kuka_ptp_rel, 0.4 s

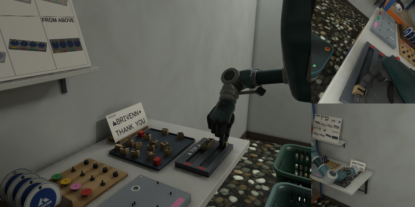R joints -28 55 18 92 97 -84 -99, 288 -404 35, -1 4 -100, 11 99 4, 5, tips 15 32 125, 15 60 126, 7 45 63, -10 43 55, -22 42 51. Torso joints 779. Base. Camera 87 390 412, 49 -83 -29, -87 -50 -3

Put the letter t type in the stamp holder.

PTP_REL {A1 0.09, A2 -0.02, A3 -0.09, A4 -0.07, A5 -0.03, A6 0.02, A7 -0.03}
GRIP(9.3)
SET_thumb({thumb_x -0.2, thumb_y -5.9, thumb_z 0.8})
SET_index({index_x -0.1, index_y 7.1, index_z 1.2})
